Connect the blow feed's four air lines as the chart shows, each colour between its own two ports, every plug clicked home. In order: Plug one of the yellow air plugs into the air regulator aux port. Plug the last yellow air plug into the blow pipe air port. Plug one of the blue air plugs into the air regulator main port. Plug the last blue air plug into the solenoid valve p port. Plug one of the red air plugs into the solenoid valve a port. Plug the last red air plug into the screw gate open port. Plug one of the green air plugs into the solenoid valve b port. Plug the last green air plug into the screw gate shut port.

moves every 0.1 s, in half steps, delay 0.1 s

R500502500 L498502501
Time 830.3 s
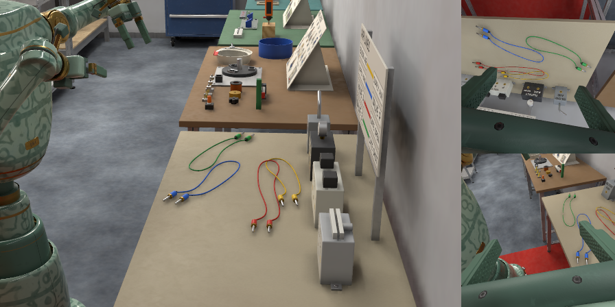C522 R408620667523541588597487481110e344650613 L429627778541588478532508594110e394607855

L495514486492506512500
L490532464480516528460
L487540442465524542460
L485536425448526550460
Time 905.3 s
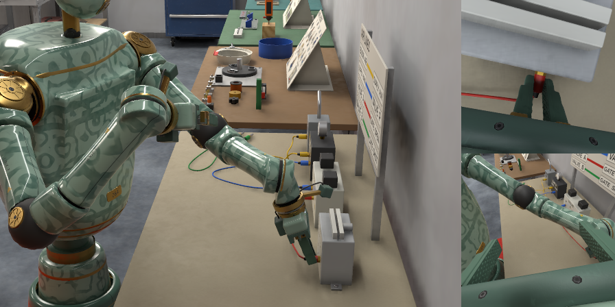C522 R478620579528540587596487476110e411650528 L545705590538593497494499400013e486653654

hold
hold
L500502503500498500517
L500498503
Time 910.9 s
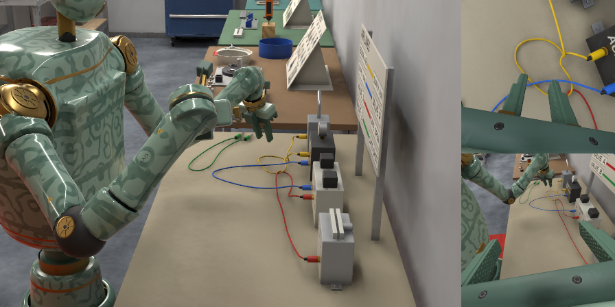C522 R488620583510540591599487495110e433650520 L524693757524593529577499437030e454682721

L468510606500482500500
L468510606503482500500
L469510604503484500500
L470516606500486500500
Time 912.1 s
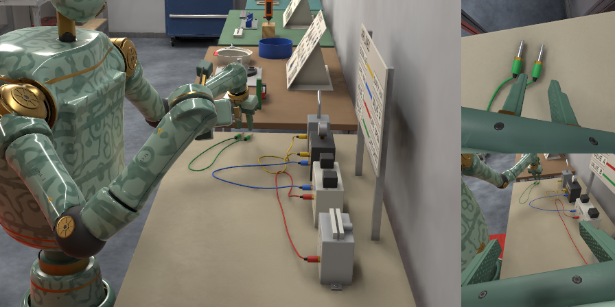C522 R488620583510540591599487495110e433650520 L512703804517593533589500454030e445671744

hold
L502502499
hold
hold
hold
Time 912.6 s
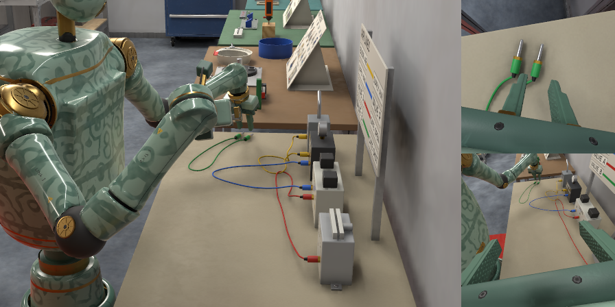C522 R488620583510541591599487495110e433650520 L512703804518593533589500454030e446671744

L499526508500502500500
L502548517500506500500
L503548519
L505538514500502500500
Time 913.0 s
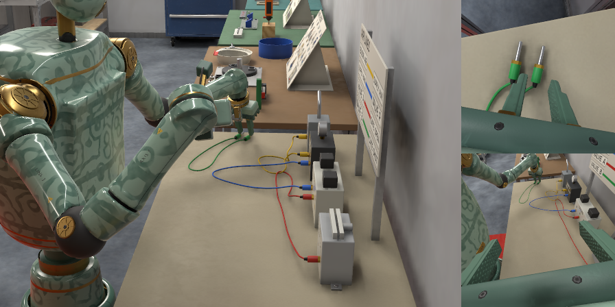C522 R488620583510541591599487495110e433650520 L513710807518593533588500452030e445670746

L505530509
L504520507
L501512504
hold
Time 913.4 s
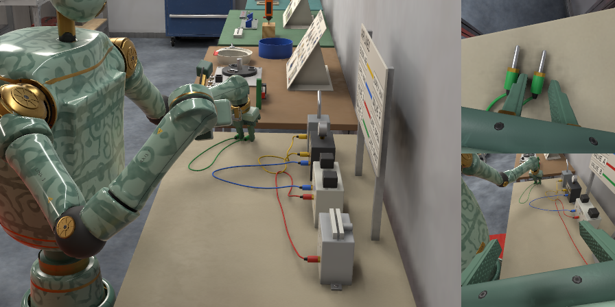C522 R488620583510540591599487495110e433650520 L514714808518593533587500451031e446668746

hold
L498506501500500500469
hold
hold
hold
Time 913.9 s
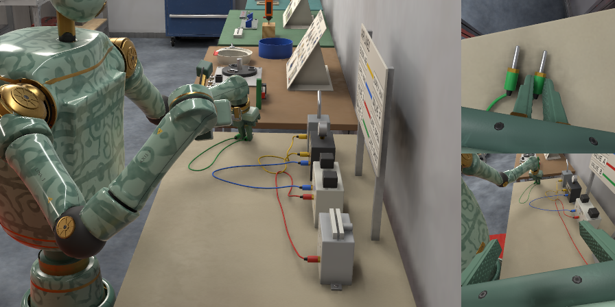C522 R488620583510540591599487495110e433650520 L514714808519593533587500451013e446669746

L500500500
L500472497
L501440489500502500500
L501434459500506500500
L505444427500508500500
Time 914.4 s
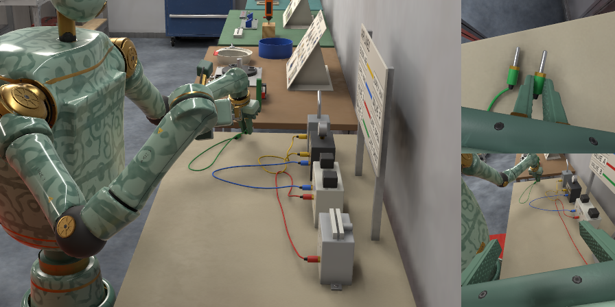C522 R488620583510541591599487495110e433650520 L514704804520593532586500449013e446670745

L507468408498514501500
L509488399498520501500
L508498394498522501500e489534457
L506502391498524501500
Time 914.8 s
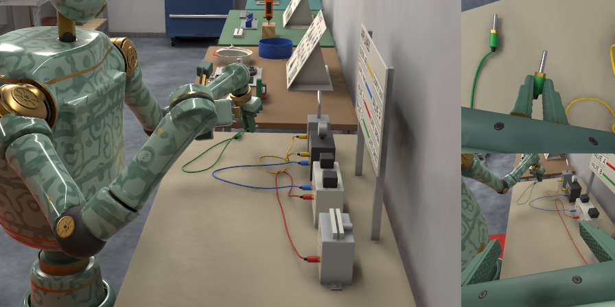C522 R488620583510541591599487495110e433650520 L516699782524592530579500438013e444678735

L506504391498526501500
L509504391498526501500
L510502390498526501500
L510502393498526501500
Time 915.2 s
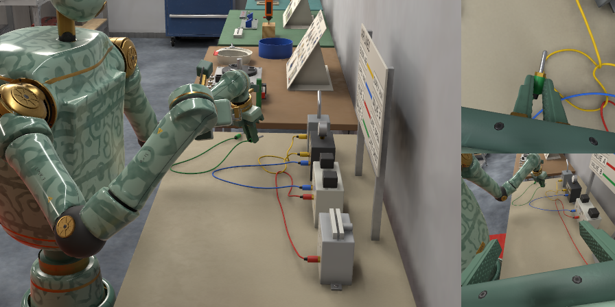C522 R488620583510541591599487495110e433650520 L518699759528593525565500424013e442684725

L509502391500526500500
L509502391500526500500e498516459
L507502390498526501500e501514459
L507502393498526501500e504512456
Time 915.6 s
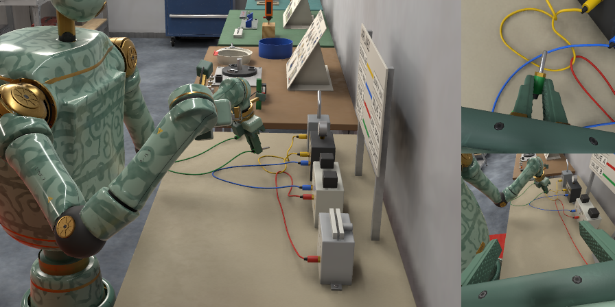C522 R488620583510541591599487495110e433650520 L520699735533593519550501413013e442688716

L509504391498526501500e506510455
L509502391497524500500e507508457
L507502390499526498500
L507502393500526500500
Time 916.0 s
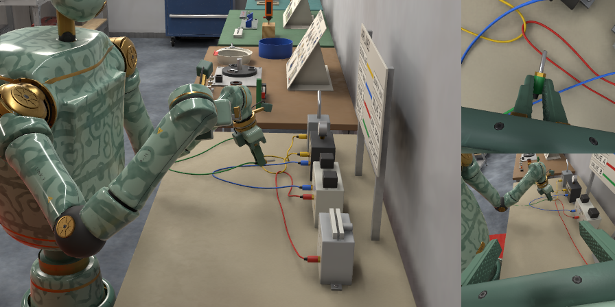C522 R488620583510541591599487495110e433650520 L522699711536593512532500405014e442690707

L507502393498526501500
L507502393498526501500
L507502393500526500500
L507502393499524498500e516498467
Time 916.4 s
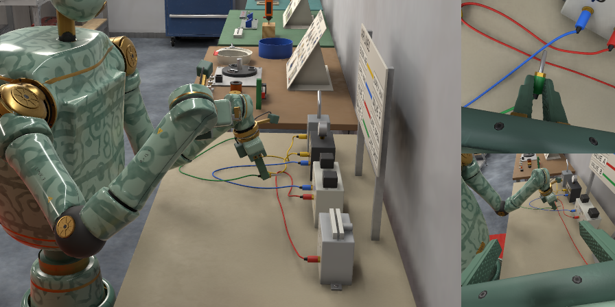C522 R488620583510541591599487495110e433650520 L524699687537593505513501401014e445690697

L507502393497524500500e520496469
L510504393497522500500e525492465
L519510398500518500500e530488468
L530516407500514500500
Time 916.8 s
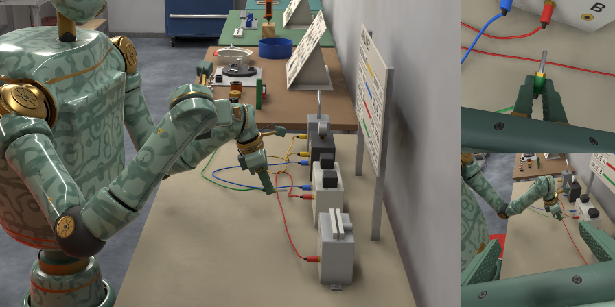C522 R488620583510541591599487495110e433650520 L526700664537593500497501400014e451689690

L547528435497508500500
L555536465
L538524488
L513508499
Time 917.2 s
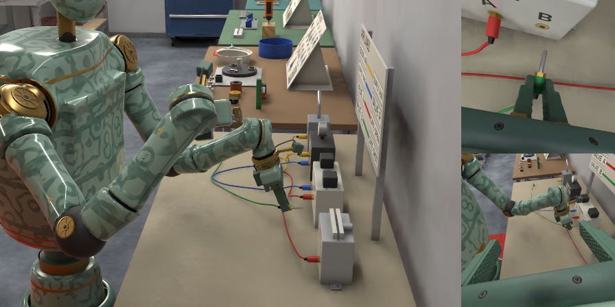C522 R488620583510541591599487495110e433650520 L536705654537593498493500400014e459685689

hold
hold
hold
hold
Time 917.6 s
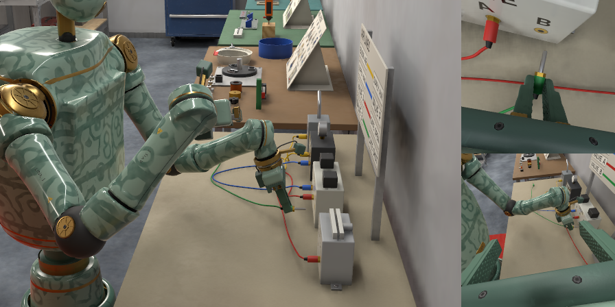C522 R488620583510541591599487495110e433650520 L536705654537593497493500400014e459685690

L500502503
L498502504
hold
hold
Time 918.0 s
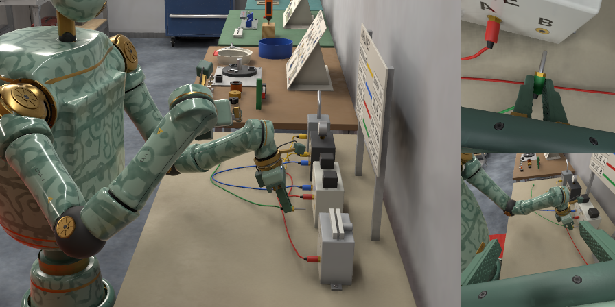C522 R488620583510540591599487495110e433650520 L536705655537593497493500400014e459685690

hold
L514500509
L527498516500500497500
L528500510
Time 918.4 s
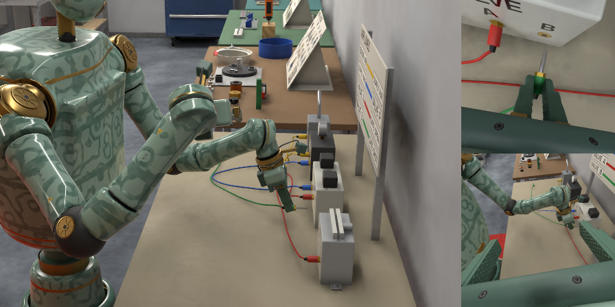C522 R488620583510540591599487495110e433650520 L539705656538593497493500400013e461684691

L520500501
L514500498
L513502499
L513500499
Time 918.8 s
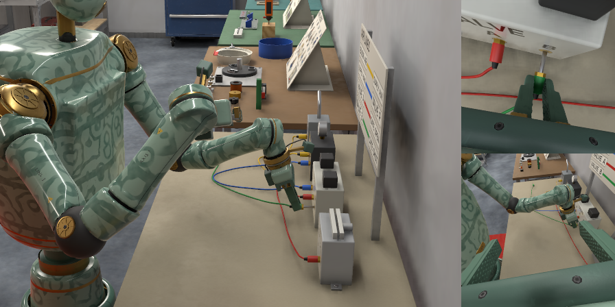C522 R488620583510540591599487495110e433650520 L543705656538592497493500400014e464682691

L511502501
L506502500
hold
hold
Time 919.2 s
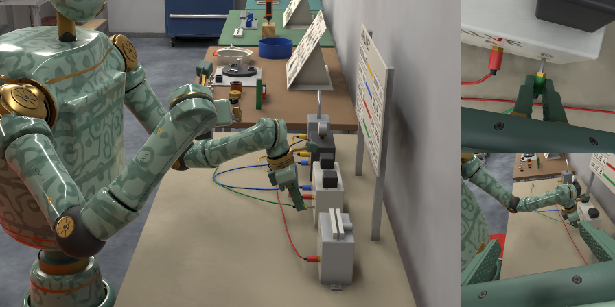C522 R488620583510540591599487495110e433650520 L544705656538592497493500400013e465682691

L511502501
L521502500
L526502499
L526502499
